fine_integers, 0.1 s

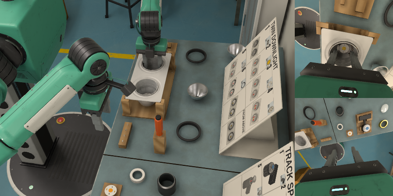R 458 -383 1117, -1 0 -100, -4 -100 0, 50. L 491 85 874, -1 0 -100, 100 0 -1, 43. Base. Camera 738 -957 1868, -18 65 -74, 98 19 -6
45795,-38257,111711,-31392,650,92,4986,49086,8500,87431,-22187,-22203,76,4250,0,0,0

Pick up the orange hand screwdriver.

47744,-36405,111426,-31377,1213,18,4986,49131,8492,89368,-22191,-22203,85,4250,-2,10,-3
